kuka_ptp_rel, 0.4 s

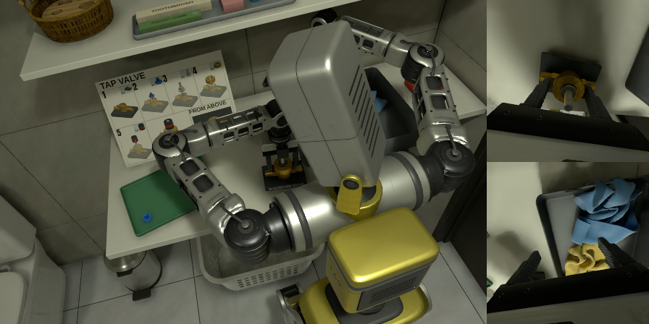R joints 100 28 -90 64 -84 99 -143, 559 -188 160, 0 0 -100, 0 -100 0, 110. L joints 94 24 -94 112 92 -87 75, 360 36 67, 0 0 -100, -23 -97 0, 66. Torso joints 391. Base. Camera -316 257 931, 64 -10 -76, -31 -94 -14

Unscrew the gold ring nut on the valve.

R: PTP_REL {A1 -0.05, A2 0.04, A3 -0.01, A4 0.07, A5 -0.02, A6 -0.06, A7 0.02}
L: PTP_REL {A1 -0.77, A2 0.06, A3 0.73, A4 0.02, A5 -0.50, A6 -0.57, A7 -47.46}
